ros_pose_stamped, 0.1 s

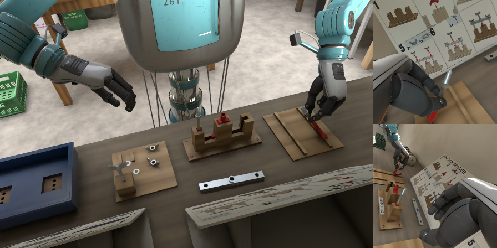R 418 -216 207, -1 37 -93, 62 73 29, 28, tips 15 25 124, 21 68 125, 4 68 125. L 470 228 89, 1 -30 -95, -100 -3 0, 0, tips 15 -39 124, 17 -57 125, 7 -45 62. Base. Camera 856 -161 565, -68 12 -72, 24 97 -6
right_pose: {position: {x: 0.4182, y: -0.2160, z: 0.2072}, orientation: {x: -0.322, y: -0.927, z: -0.179, w: 0.067}}
right_gripper: {position: 0.0276}
right_thumb: {thumb_x: 0.0150, thumb_y: 0.0255, thumb_z: 0.1243}
right_index: {index_x: 0.0210, index_y: 0.0680, index_z: 0.1255}
right_middle: {middle_x: 0.0044, middle_y: 0.0683, middle_z: 0.1252}
left_pose: {position: {x: 0.4702, y: 0.2279, z: 0.0888}, orientation: {x: 0.708, y: -0.690, z: 0.108, w: 0.105}}
left_gripper: {position: 0.0000}
left_thumb: {thumb_x: 0.0155, thumb_y: -0.0391, thumb_z: 0.1238}
left_index: {index_x: 0.0166, index_y: -0.0572, index_z: 0.1253}
left_middle: {middle_x: 0.0067, middle_y: -0.0453, middle_z: 0.0623}
base: {forward: 0.0000, left: 0.0000, turn_left: 0.000}

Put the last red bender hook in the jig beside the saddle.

right_pose: {position: {x: 0.4183, y: -0.2160, z: 0.2071}, orientation: {x: -0.322, y: -0.927, z: -0.178, w: 0.067}}
right_gripper: {position: 0.0277}
right_thumb: {thumb_x: 0.0151, thumb_y: 0.0252, thumb_z: 0.1243}
right_index: {index_x: 0.0210, index_y: 0.0676, index_z: 0.1247}
right_middle: {middle_x: 0.0045, middle_y: 0.0675, middle_z: 0.1252}
left_pose: {position: {x: 0.4701, y: 0.2353, z: 0.0940}, orientation: {x: 0.690, y: -0.672, z: 0.193, w: 0.189}}
left_thumb: {thumb_x: 0.0163, thumb_y: -0.0483, thumb_z: 0.1206}
left_index: {index_x: 0.0178, index_y: -0.0480, index_z: 0.1222}
left_middle: {middle_x: 0.0067, middle_y: -0.0453, middle_z: 0.0622}
